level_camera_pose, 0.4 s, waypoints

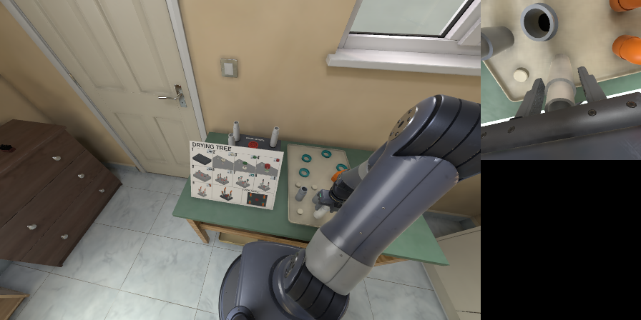R 373 686 284, 0 100 0, 99 0 -17, 52. Base. Head 10 51. Camera 769, 0 77 63, 100 0 0
R593671321500600500599500483052 B500500500 E500500

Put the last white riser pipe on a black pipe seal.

R593671321500600502599500483014
